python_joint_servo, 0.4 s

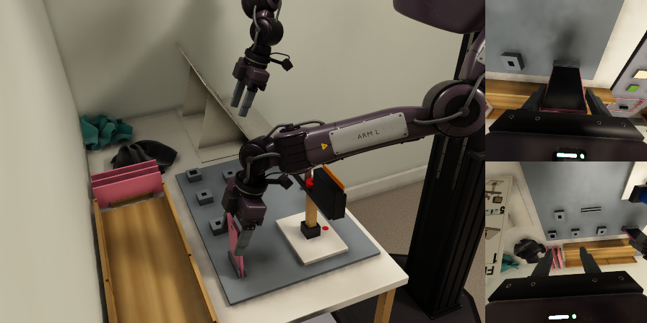R joints 55 64 -80 114 -53 -38 124, 472 -247 254, 41 0 -91, 0 100 0, 53. L joints 31 4 -37 53 -19 -57 52, 613 70 114, 34 0 -94, 0 100 0, 77. Torso joints 948. Base. Camera 801 734 777, -26 -79 -56, -93 35 -6
right.servo_j([0.960, 1.121, -1.402, 1.986, -0.927, -0.662, 2.166])
right.gripper.move(0.053)
left.servo_j([0.541, 0.078, -0.649, 0.918, -0.327, -0.994, 0.907])
left.gripper.move(0.077)
torso.move(0.948)
base.move(0.000, 0.000, 0.000)

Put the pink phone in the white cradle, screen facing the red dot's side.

left.servo_j([0.538, 0.079, -0.644, 0.927, -0.332, -1.000, 0.908])
left.gripper.move(0.060)
